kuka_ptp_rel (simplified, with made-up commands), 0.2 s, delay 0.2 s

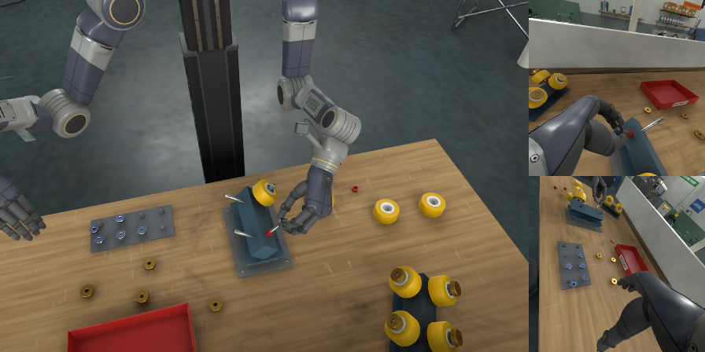R joints 69 44 -19 76 56 -113 -74, 389 -492 153, 0 1 -100, 71 70 0, 96, tips 15 -12 123, 21 106 124, 4 106 125, -13 107 122, -28 104 102. L joints -9 14 9 96 35 -69 14, 523 50 119, 0 -69 -73, -100 0 0, 14, tips 16 -32 124, 24 -61 125, 7 -63 125, -10 -43 56, -22 -42 51. Torso joints 665. Base. Camera 1010 -122 870, -63 16 -76, 25 97 0

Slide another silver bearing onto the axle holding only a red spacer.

L: PTP_REL {A1 -0.99, A2 -0.43, A3 -0.63, A4 -0.93, A5 -0.53, A6 2.04, A7 0.58}
L: GRIP(0.5)
